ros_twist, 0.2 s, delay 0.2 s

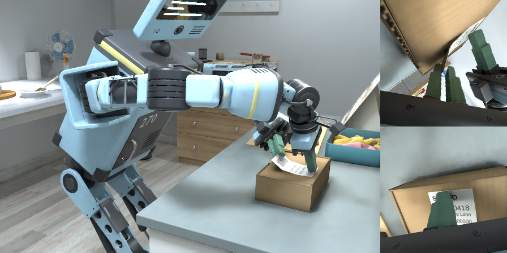R 662 -130 87, 17 33 -93, -6 -94 -35, 0. L 570 -116 100, 43 -81 -40, 64 -4 77, 9. Base. Camera 780 -1100 447, -42 87 -27, 90 44 1

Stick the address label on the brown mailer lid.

right_twist: {linear: {x: 0.000, y: 0.000, z: 0.000}, angular: {x: 0.00, y: 0.00, z: 0.00}}
right_gripper: {position: 0.004}
left_twist: {linear: {x: -0.003, y: 0.006, z: 0.005}, angular: {x: 0.00, y: 0.00, z: 0.00}}
left_gripper: {position: 0.014}
cmd_vel: {linear: {x: 0.000, y: 0.000}, angular: {z: 0.00}}
